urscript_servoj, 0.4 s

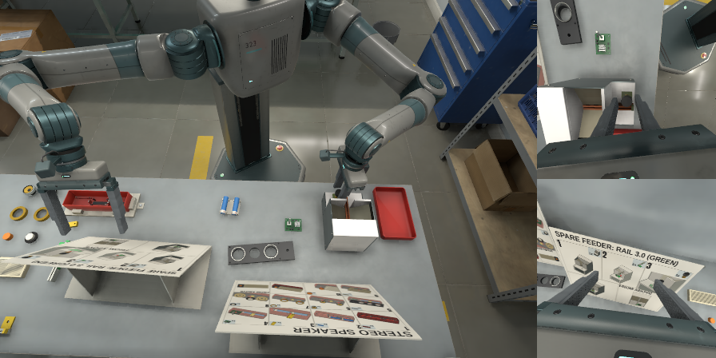R joints 85 110 -70 128 -103 79 -132, 399 -639 276, 47 -25 -85, -47 -88 0, 128. L joints 76 19 -76 103 79 -101 -31, 562 19 115, 0 -2 -100, -92 38 -1, 39. Torso joints 668. Base. Camera 823 -392 919, -45 25 -86, 50 87 0
servoj([1.4849, 1.9189, -1.2154, 2.2388, -1.7923, 1.3809, -2.3111]) # right
rq_move(0) # right
servoj([1.3295, 0.3288, -1.3272, 1.7931, 1.3762, -1.7557, -0.5489]) # left
rq_move(177) # left
set_torso([0.668])
set_base([0.000, 0.000, 0.0000])

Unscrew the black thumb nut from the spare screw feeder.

servoj([1.3297, 0.3290, -1.3275, 1.7945, 1.3740, -1.7556, -0.5486]) # left
rq_move(192) # left
set_base([0.000, 0.000, 0.0001])
